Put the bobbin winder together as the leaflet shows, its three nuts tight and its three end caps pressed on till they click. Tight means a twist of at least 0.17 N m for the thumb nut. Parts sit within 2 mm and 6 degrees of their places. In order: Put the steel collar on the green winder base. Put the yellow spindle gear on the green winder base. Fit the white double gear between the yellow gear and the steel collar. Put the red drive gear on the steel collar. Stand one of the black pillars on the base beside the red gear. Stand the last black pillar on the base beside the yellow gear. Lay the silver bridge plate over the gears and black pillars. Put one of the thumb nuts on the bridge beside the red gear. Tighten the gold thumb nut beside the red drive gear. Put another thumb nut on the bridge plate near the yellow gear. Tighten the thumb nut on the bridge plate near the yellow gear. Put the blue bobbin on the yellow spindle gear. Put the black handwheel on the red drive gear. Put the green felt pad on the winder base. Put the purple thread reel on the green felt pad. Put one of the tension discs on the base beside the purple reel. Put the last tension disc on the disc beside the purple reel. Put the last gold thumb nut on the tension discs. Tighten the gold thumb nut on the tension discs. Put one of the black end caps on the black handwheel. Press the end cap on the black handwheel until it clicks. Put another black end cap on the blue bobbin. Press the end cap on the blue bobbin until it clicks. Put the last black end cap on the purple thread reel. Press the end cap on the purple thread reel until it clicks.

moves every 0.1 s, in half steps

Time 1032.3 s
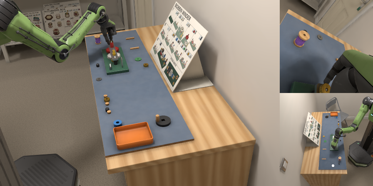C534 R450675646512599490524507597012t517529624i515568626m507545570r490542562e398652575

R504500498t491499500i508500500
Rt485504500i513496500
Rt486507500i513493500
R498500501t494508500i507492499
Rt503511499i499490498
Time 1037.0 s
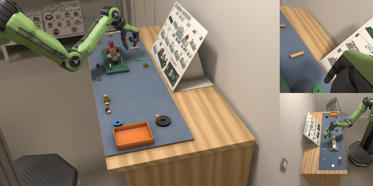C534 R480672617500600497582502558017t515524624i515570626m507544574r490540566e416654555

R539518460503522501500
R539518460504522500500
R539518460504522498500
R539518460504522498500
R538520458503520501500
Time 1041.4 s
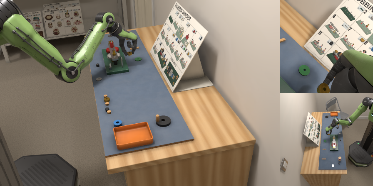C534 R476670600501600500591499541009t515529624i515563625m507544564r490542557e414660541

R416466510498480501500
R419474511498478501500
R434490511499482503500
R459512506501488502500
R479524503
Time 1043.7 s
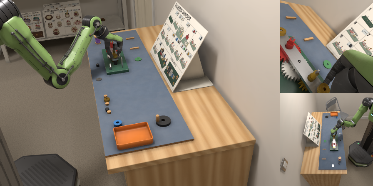C534 R460674602500600499583501556011t516529624i515563625m507545563r490542556e402666540

Rt497496500i504504500m500500503r500499503
Rt491499500i509501500
R500500500t487504500i513496500m500500502r500500502
Rt487507500i512493500m500500502r500500502
Rt494508500i506493500
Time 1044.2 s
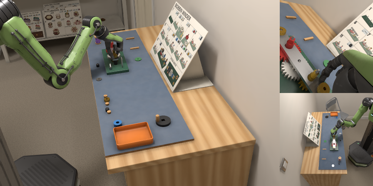C534 R460675602500600499583501556010t503529624i529563625m507545567r490542560e402666540

Rt501509500i498492499
Rt507510499i494490497m500500501r500500501
Rt508509499i494490497
Rt508505500i495493498
Rm500500501
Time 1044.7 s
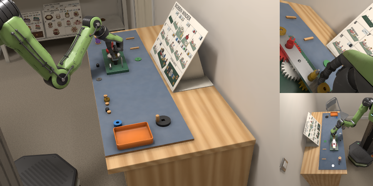C534 R460675602500600499583501556001t503536624i528558625m507545568r490541562e402666540

Rt509504499i495493497
Rt510505498i494493497
Rt511506498i494493497r500500501
Rt511507498i494492497
Rt510508497i494492497
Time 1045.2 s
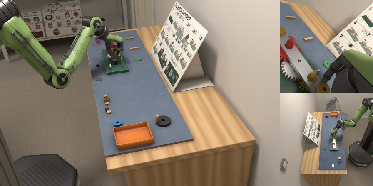C534 R460675602500600499583501556008t510531625i521562626m507545569r490541562e402666540

Rt509509497i496491497
Rt507510497
Rt503498500i499502500
Rt502495500i499505500
Rt500496500i500505500
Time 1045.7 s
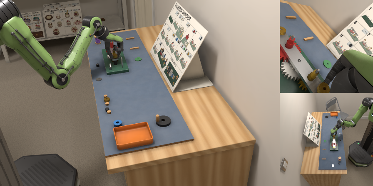C534 R460675602500600499583501556013t517527625i515564626m507545569r490541562e402666540

Rt494498500i506502500
Rt487502500i512498500
Rt485506500i514494500
Rt490508499i510493499
Rt498509499i502492499
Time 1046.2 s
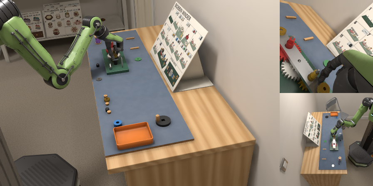C534 R460675602500600499583501556008t501530624i530562625m507545569r490541562e402666540

Rt505510499i496490498
Rt508510499i494490498
Rt508506500i495493498
Rt508505500
Rt509505499i495494497
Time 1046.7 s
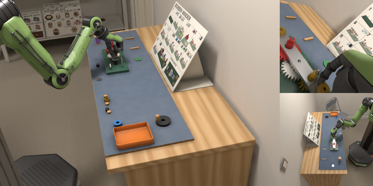C534 R460675602500600499583501556002t504535624i528558626m507545569r490541562e402666540

Rt509505498i494494497
Rt510506498i493494497
Rt511507498i494493497
Rt511508498i495492497
Rt510509497i496491497
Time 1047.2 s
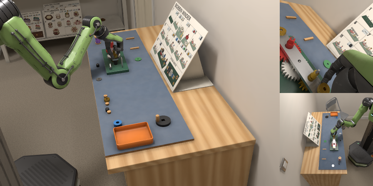C534 R460675602500600499583501556009t511530625i519562626m507545569r490541562e402666540

hold
Rt504500500i498501500
Rt503497500i499504500
Rt502496500i499504500
Rt497497500i503503500
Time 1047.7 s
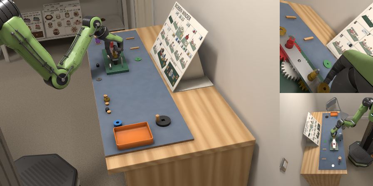C534 R460675602500600499583501556014t517526625i515566626m507545569r490541562e402666540

Rt489501500i509500500
Rt485505500i514495500
Rt487507499i513493499
Rt495508499i506492499
Rt503509499i498491498
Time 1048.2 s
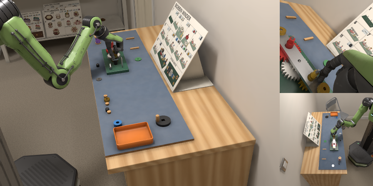C534 R460675602500600499583501556006t500532624i531560625m507545569r490541562e402666540

Rt508510499i494490498
Rt509507500i494492498
Rt508506500
Rt509506499i495493497
Ri494493497
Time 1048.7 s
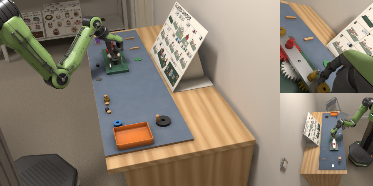C534 R460675602500600499583501556003t504534624i527558626m507545569r490541562e402666540

Rt510506498i493493497
Rt511507498i493493497
Rt512508498i494492497
Rt511509497i496491497
Ri497490497
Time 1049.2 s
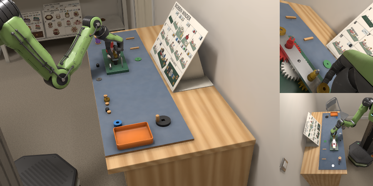C534 R460675602500600499583501556009t512530625i517563626m507545569r490541562e402666540

Rt505500500i498500500
R498500501t504497500i499503500
Rt503496500i499504500
Rt499497499i501503499
Rt492499500i507501500
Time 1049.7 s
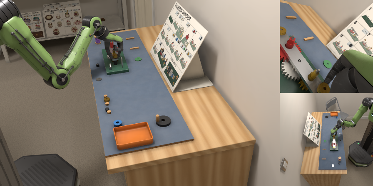C534 R460675602500600499583501556015t517526624i515566626m507545569r490541562e402666540

Rt486503500i513497500
Rt486507500i514493500
Rt491508499i508492499
Rt500509500i501492499
Rt506510499i495491498
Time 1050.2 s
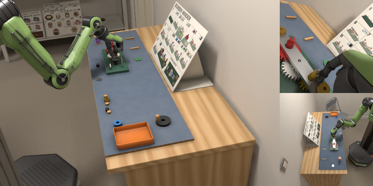C534 R460675602500600499583501556003t501534624i530559625m507545569r490541562e402666540

Rt508509499i494490497
Rt509505500i495493498
Rt509505500i495493498
Rt509505499i494493497
Rt509505498i494493497
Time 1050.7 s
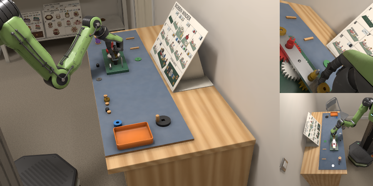C534 R460675602500600499583501556004t505533625i526560626m507545569r490541562e402666540

Rt510506497i494492496
Rt510507497i494492496
Rt510509497i495492497
Rt509509497
Ri499490498
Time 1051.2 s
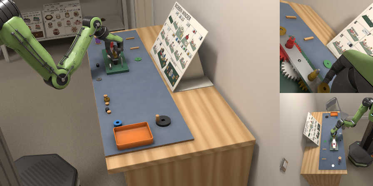C534 R460675602500600499583501556009t514530624i517563625m507545569r490541562e402666540

Rt503498500i498501500
Rt502495500i498504500
Rt501495500
Rt495497500i505503500
Rt488502500i511499500
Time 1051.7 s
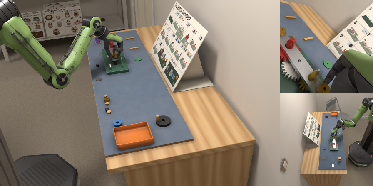C534 R460675602500600499583501556016t516525624i516567626m507545569r490541562e402666540

Rt484506500i514495500
Rt488508500i510493499
Rt496508500i503492499
Rt504510499i497491498
Rt508510499i494490498
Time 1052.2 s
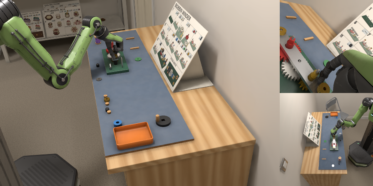C534 R460675602500600499583501556002t502535624i529558625m507545569r490541562e402666540

Rt508506500
Rt508505500i496493498
Rt509505499i496494497
Rt510505498i495494497
Rt511505498i494494497
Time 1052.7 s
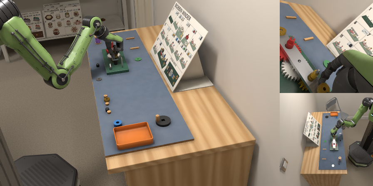C534 R460675602500600499583501556004t505534624i526559625m507545569r490541562e402666540

Rt511506498i494493497
Rt511507498i494492497
Rt510509497i495491497
hold
Rt504500500i497501500
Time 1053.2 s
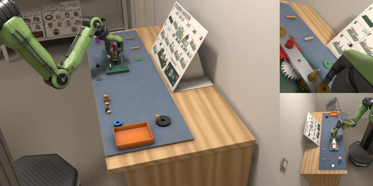C534 R460675602500600499583501556010t514529624i516562625m507545569r490541562e402666540

Rt503497500i499504500
Rt502496500i499505500
Rt497497500i502503500
Rt490499500i508500500
Rt485504500i513496500
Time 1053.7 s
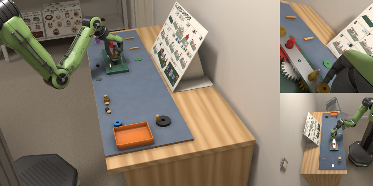C534 R460675602500600499583501556016t513525625i518567626m507545569r490541562e402666540

Rt486507500i513493500
Rt493508499i507493499
Rt502509499i500491498
Rt508510499i495490498
Rt508509499i494490498
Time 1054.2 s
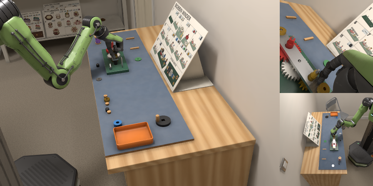C534 R460675602500600499583501556001t503535624i529557625m507545569r490541562e402666540

Rt508505500i495493498
Rt508505499i495493497
Rt509505499i494494497
Rt510505498i494494497
Rt511506498i494493497
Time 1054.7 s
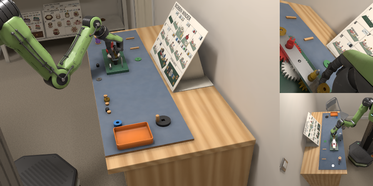C534 R460675602500600499583501556006t506532624i524560626m507545569r490541562e402666540

Rt511508498i494492497
Rt511509498i495491497
Rt509510497i496491497
Rt508511497i499490497
Rt504498499i499502499
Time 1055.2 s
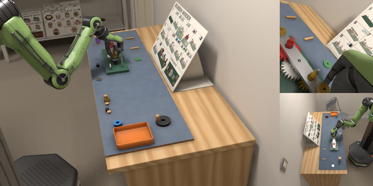C534 R460675602500600499583501556010t515529625i515563626m507545569r490541562e402666540

Rt502496500i499504500
Rt500496500i500504500
Rt494498500i506502500
R500500500t487502500i512498500
Rt485506500i514494500
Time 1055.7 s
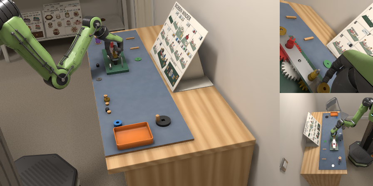C534 R460675602500600499583501556016t510525625i522567626m507545569r490541562e402666540

Rt489508500i509493500
Rt498509499i502492499
Rt505510499i496490498
Rt508510498i494489497
Rt509506500i495492498
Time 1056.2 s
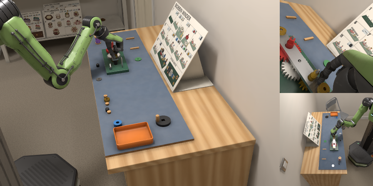C534 R460675602500600499583501556001t502536624i529558625m507545569r490541562e402666540

Rt509505500
Ri495493497
Rt510505498i494493496
Rt511506498i493493497
Rt511507497i493492497
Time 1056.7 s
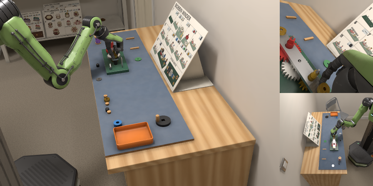C534 R460675602500600499583501556006t508532624i524561626m507545569r490541562e402666540

Rt510508497i494491497
Rt509509497i496490497
Rt507510497i498490497
Rt503499500i498501500
Rt502496500i499504500
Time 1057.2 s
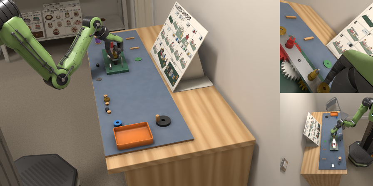C534 R460675602500600499583501556010t516529624i515563626m507545569r490541562e402666540

Rt501495500i500504500
Rt496497500i503503500
Rt489500500i510500500
Rt485505500i514495500
Rt487507500i512493500
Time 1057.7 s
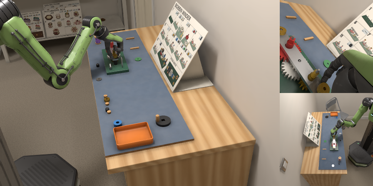C534 R460675602500600499583501556014t506526625i525565626m507545569r490541562e402666540

Rt495508500i505492499
Rt503510499i498491498
Rt507511499i494490497
Rt509506500
Ri495493498
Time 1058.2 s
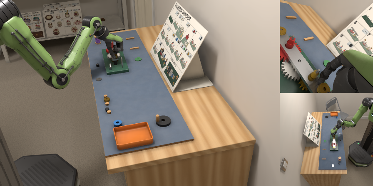C534 R460675602500600499583501556001t503535625i528557625m507545569r490541562e402666540

Rt508505499i495494498
Rt509505498i495494497
Rt509505498i494493497
Rt510506498i494493497
Rt511507497i494492497
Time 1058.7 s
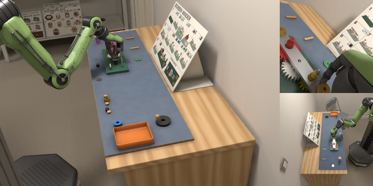C534 R460675602500600499583501556007t508531625i522561626m507545569r490541562e402666540

Rt510509497i495492497
Rt509510497i497491497
Rt504500500i498500500
Rt503498500i499503500
Rt502496500i499504500
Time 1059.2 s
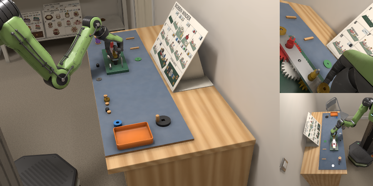C534 R460675602500600499583501556012t517528625i515564626m507545569r490541563e402666540

Rt498497500i501503500
Rt492499500i507501500
Rt486503500i513497500
Rt485506500i513494500
Rt491507499i508493499
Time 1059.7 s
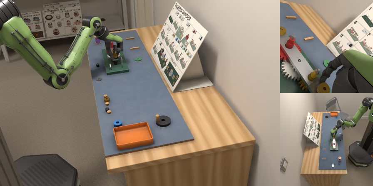C534 R460675602500600499583501556011t504528625i528564626m507545569r490541562e402666540

Rt500509499i501492498
Rt506510499i495490498
Rt508510499i494490498
Rt508506500i495493498
Rt508505499i495493497
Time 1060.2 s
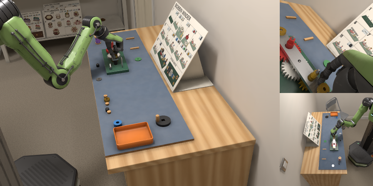C534 R460675602500600499583501556002t503535624i528558626m507545569r490541563e402666540

Rt509505499
Rt510505498i494493497
Rt511506498i494493497
Rt511507498i493493497
Rt511509498i495492497
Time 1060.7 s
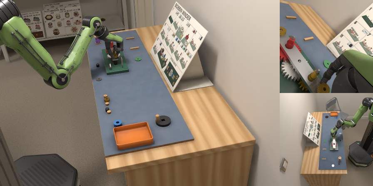C534 R460675602500600499583501556008t509530624i521562626m507545569r490541563e402666540

Ri496491497
Rt508511497
Rt504499500i498501500
Rt503496499i499504500
Rt501496499
